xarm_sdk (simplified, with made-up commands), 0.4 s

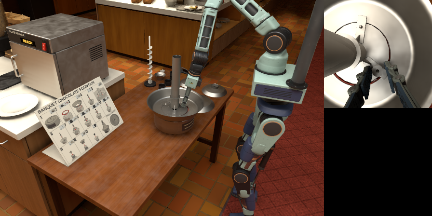R 438 61 138, 22 2 -98, 12 -99 0, 31. Base. Camera 151 1313 923, 27 -80 -54, -95 -33 1
arm.set_servo_cartesian([437.9, 61.4, 138.1, 179.8, -12.6, 6.8])
arm.set_gripper_position(192)
base.move(0.0, 0.0, 0.0)

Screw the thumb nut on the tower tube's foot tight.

arm.set_servo_cartesian([439.4, 58.1, 138.0, 179.8, -12.7, 37.8])
